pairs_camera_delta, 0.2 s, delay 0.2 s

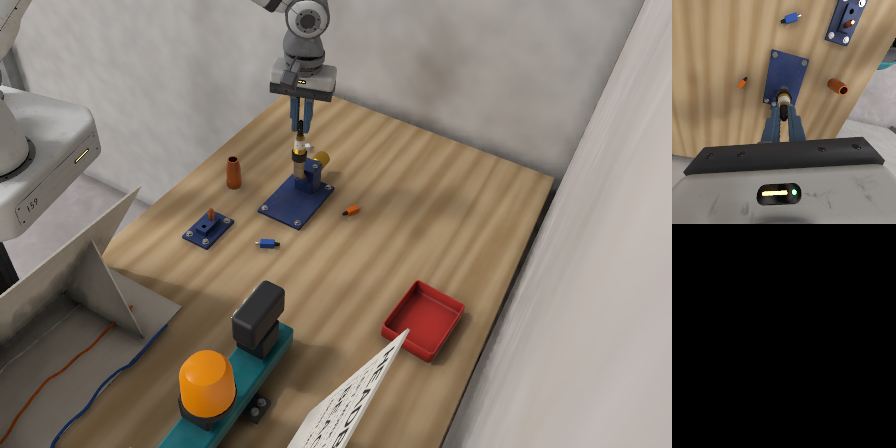R -66 -187 1118, -8 71 70, -98 -17 6, 10. Base. Camera 852, 8 -71 -70

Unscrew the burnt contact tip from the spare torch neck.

position x=+0 y=+1 z=-1 rotation rx=+4.9 ry=-40.8 rz=-40.5 grip=-10
